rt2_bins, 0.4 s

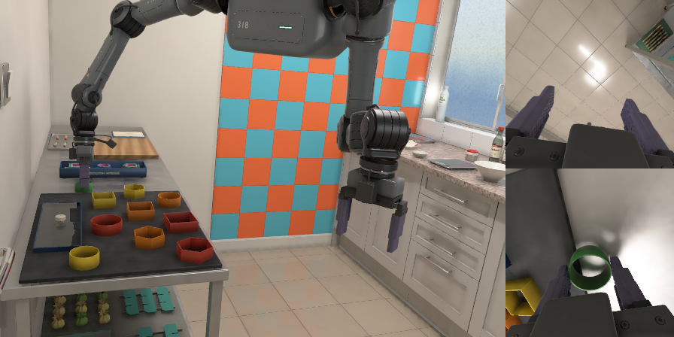R 234 -570 34, 13 18 -97, -53 -82 -22, 56. L 274 421 190, 0 0 -100, 0 -100 0, 94. Base. Camera 1080 726 524, -78 -57 -26, -61 79 9

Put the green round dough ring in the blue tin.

0 129 128 145 128 128 128 111 128 128 128 128 128 128 0 128 128 128
